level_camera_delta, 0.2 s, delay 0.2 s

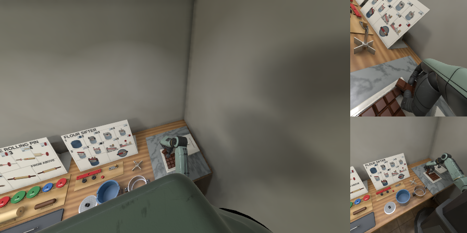R -69 855 430, -1 100 -2, -71 1 71, 10, tips 22 35 129, 24 74 131, 8 55 76, -13 52 67. Base. Head 67 47. Camera 916, 0 74 68, 100 0 0

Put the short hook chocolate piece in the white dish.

R542513496500548499490t500506497i501493497m500500500r500500500 B500500500 E500500
